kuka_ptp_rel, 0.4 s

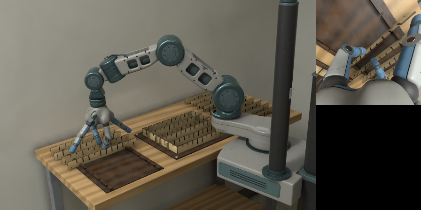R joints -8 -35 42 74 0 64 53, 570 350 58, 0 0 -100, 99 -17 0, 25, tips 0 -22 157, 124 0 138, 0 22 157, -124 0 138. Torso joints 583. Base. Camera -581 1227 776, 64 -67 -37, -73 -68 -4

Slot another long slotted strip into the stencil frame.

PTP_REL {A1 2.23, A2 -2.83, A3 2.62, A4 -0.32, A5 -0.02, A6 -2.30, A7 0.61}
GRIP(9.6)
SET_thumb({thumb_x 0.0, thumb_y 6.7, thumb_z 0.1})
SET_middle({middle_x 0.0, middle_y -5.0, middle_z 0.0})
